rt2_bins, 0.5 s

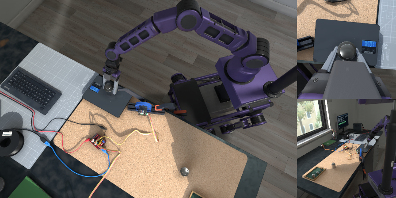R 686 -116 45, 30 30 -91, 71 -71 0, 51. Camera 603 351 1020, -10 -34 -93, -96 27 0

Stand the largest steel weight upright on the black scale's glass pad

0 128 128 127 128 128 130 27
